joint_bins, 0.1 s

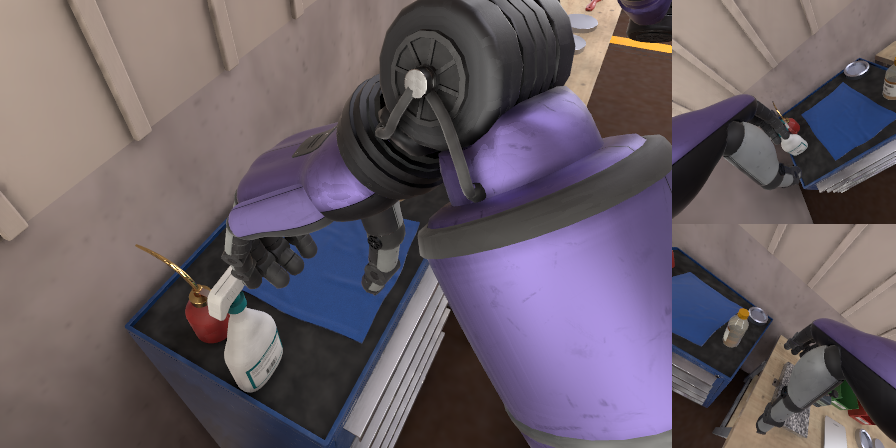R joints 70 14 -48 107 35 -115 57, 761 -74 256, 0 0 -100, 100 0 0, 168, tips 26 -18 216, 37 182 218, 7 183 219, -22 184 213, -49 181 180. L joints 69 54 -30 96 62 -101 22, 797 572 337, -5 -1 -100, -100 1 5, 74, tips 27 -30 218, 37 -129 219, 7 -131 219, -22 -132 213, -48 -147 191. Torso joints 555. Camera 603 854 784, 37 -56 -74, -87 -49 -6

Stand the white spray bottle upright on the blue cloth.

128 128 128 128 128 128 128 255 128 128 128 128 128 128 128 128 128 128 128 128 128 128 128 132 122 125 114 123 133 120 106 128 131 128 128 130 128 128 128 128 128 129 128 128 134 128 128
